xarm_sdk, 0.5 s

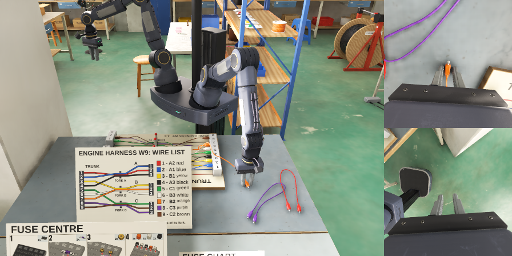R 303 -504 331, 0 0 -100, 26 -97 0, 23. L 266 578 12, 0 0 -100, 78 -63 0, 22. Base. Camera 1117 1070 878, -61 -59 -52, -69 72 0
right.set_servo_cartesian([303.4, -503.6, 331.0, -179.9, -0.3, 15.2])
right.set_gripper_position(181)
left.set_servo_cartesian([266.2, 578.4, 12.0, -179.9, 0.0, 51.1])
left.set_gripper_position(173)
base.move(0.0, 0.0, 0.0)

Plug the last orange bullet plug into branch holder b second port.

right.set_servo_cartesian([303.4, -503.7, 331.0, -179.8, -0.2, 15.2])
left.set_servo_cartesian([266.5, 578.0, 14.9, -179.8, 0.1, 51.0])
left.set_gripper_position(3)
base.move(-0.1, 0.0, 0.0)
